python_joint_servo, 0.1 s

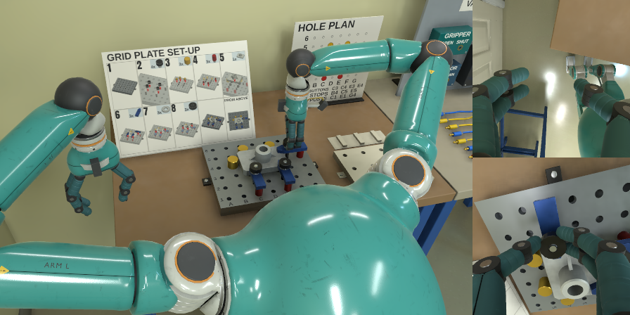R joints 141 85 -102 121 -68 83 85, 425 -230 89, -1 -1 -100, -91 41 1, 21, tips 0 -20 144, 12 14 145, -12 22 146. L joints 137 104 -74 128 -56 104 -38, 339 298 188, 0 0 -100, -10 -99 0, 54, tips 0 36 145, 12 -34 146, -12 -35 146. Torso joints 380. Base. Camera -269 360 787, 65 -39 -65, -49 -87 3
right.servo_j([2.468, 1.476, -1.774, 2.116, -1.179, 1.445, 1.482])
right.gripper.move(0.021)
right.move_thumb(0.000, -0.020, 0.144)
right.move_index(0.012, 0.014, 0.145)
right.move_middle(-0.012, 0.022, 0.146)
left.servo_j([2.386, 1.818, -1.295, 2.232, -0.973, 1.824, -0.655])
left.gripper.move(0.054)
left.move_thumb(0.000, 0.036, 0.145)
left.move_index(0.012, -0.034, 0.146)
left.move_middle(-0.012, -0.035, 0.146)
torso.move(0.380)
base.move(0.000, 0.000, 0.000)

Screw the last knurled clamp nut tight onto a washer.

right.servo_j([2.470, 1.466, -1.771, 2.115, -1.184, 1.435, 1.501])
right.gripper.move(0.006)
right.move_thumb(0.000, -0.013, 0.142)
right.move_index(0.012, 0.010, 0.144)
right.move_middle(-0.012, 0.015, 0.145)
left.servo_j([2.383, 1.821, -1.296, 2.230, -0.975, 1.823, -0.661])
left.move_thumb(0.000, 0.037, 0.145)
left.move_middle(-0.012, -0.036, 0.146)
